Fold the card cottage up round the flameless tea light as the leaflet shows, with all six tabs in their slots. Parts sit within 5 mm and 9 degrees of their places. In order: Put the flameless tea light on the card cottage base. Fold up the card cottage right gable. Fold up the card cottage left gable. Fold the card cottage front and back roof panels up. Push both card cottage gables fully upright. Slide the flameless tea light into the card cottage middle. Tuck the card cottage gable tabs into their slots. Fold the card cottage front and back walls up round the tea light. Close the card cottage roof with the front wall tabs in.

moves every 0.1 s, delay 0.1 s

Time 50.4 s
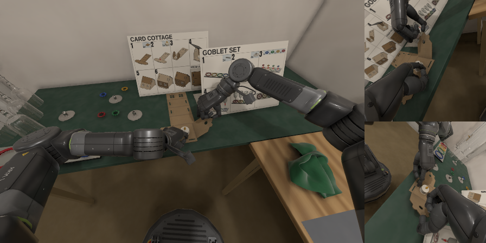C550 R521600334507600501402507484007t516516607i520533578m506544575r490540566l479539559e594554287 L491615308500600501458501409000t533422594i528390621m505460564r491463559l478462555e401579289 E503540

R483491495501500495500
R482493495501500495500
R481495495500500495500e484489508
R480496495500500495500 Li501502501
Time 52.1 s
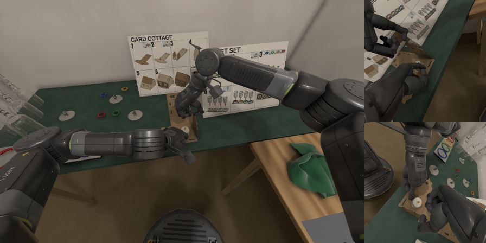C550 R504594331523597503404523484006t516518607i520533578m506544575r490540566l479539559e580547295 L491615308500600501458501409000t533422594i529390622m505460564r491463559l478462555e402579289 E503540

R506495500500500503500 Li500500499
R509494501499500506500
R515495502498501509500
R517496502498501511500 Li500501501
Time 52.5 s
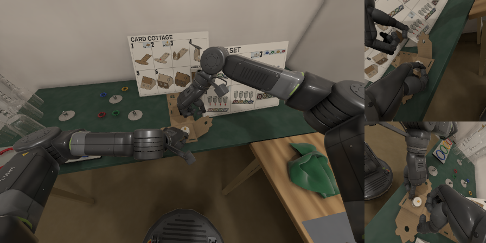C550 R507593331519598503403519483006t516518607i520533578m506544575r490540566l479539559e582547294 L491615308500600501457501410000t533422594i529390621m505460564r491463559l478462555e402579289 E503540

R514498502499500508500
Li500502501
Li500501500
hold
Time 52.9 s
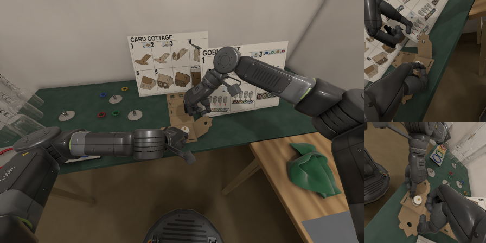C550 R510592332510600501402510483006t516518607i520533578m506544575r490540566l479539559e588551291 L491615308500600501457501409000t533422594i529390621m505460564r491463559l478462555e401579289 E503540

hold
R511499501500500501500 L500497499i500502501
R523500504e514500493 L500494499
R538501507500500502500e522502488 L500493496
